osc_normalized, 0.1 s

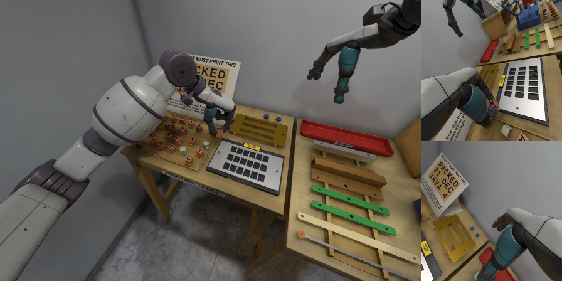R 685 -369 257, 0 0 -100, 100 0 0, 119, tips 21 -14 152, 30 130 154, 6 130 155. L 683 -57 97, 0 0 -100, -23 97 0, 5, tips 21 -40 153, 24 -75 155, 9 -55 79. Base. Head -3 46. Camera 243 -4 491, 70 -3 -72, -5 -100 0

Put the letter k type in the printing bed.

[0.000, 0.000, 0.000, 0.000, 0.000, 0.000, -1.00, 0.000, 0.000, 0.000, 0.000, 0.000, 0.000, 0.000, 0.000, 0.000, -0.013, -0.024, 0.003, 0.008, -0.012, 0.102, 1.00, 0.000, 0.000, 0.000, 0.000, 0.000, 0.000, 0.000, 0.000, 0.000, 0.000, 0.000, 0.000, 0.000, 0.000]
